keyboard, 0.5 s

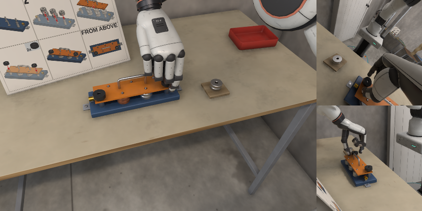R 25 436 530, 0 100 -1, 36 -1 -93, 25, tips 21 34 177, 22 99 178, 9 62 105, -14 57 93, -30 56 85. Camera 507, 0 72 70, 100 0 0

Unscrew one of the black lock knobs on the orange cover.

> x9 thumb 0 6 0 index -1 -8 0
